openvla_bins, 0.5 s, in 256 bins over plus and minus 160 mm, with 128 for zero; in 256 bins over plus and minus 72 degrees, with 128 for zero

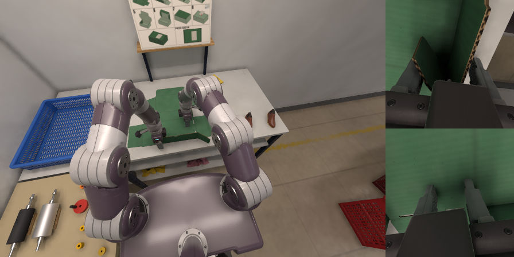R -37 -43 902, 0 54 84, -19 -83 53, 44. L -186 76 812, 0 56 83, 17 82 -55, 66. Base. Head -11 57. Camera 750, 0 -54 -84

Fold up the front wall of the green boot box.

128 128 128 128 128 128 118 93 128 128 128 128 128 189 128 128 128 128 128
